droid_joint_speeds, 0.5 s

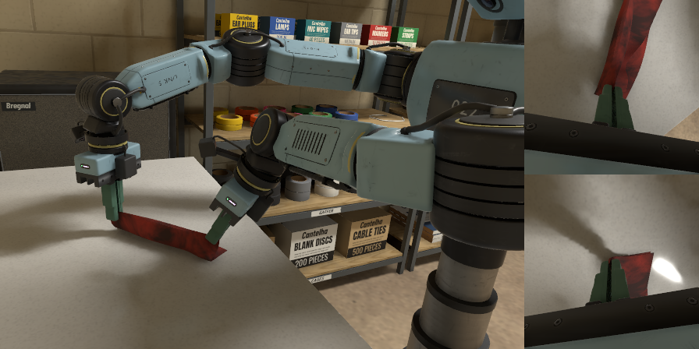R joints 97 29 -116 54 -71 76 -113, 591 -295 40, -1 0 -100, -72 -70 1, 3. L joints 87 2 -98 90 -115 61 -130, 447 -149 46, 33 -36 -87, -72 -69 1, 2. Torso joints 306. Camera 643 407 370, -42 -84 -34, -90 42 6

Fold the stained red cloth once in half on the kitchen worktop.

[-0.09, -0.15, 0.02, -0.23, 0.02, 0.00, -0.07, 0.96, -0.03, 0.06, -0.02, -0.03, 0.00, -0.06, -0.08, 0.95, 0.000]
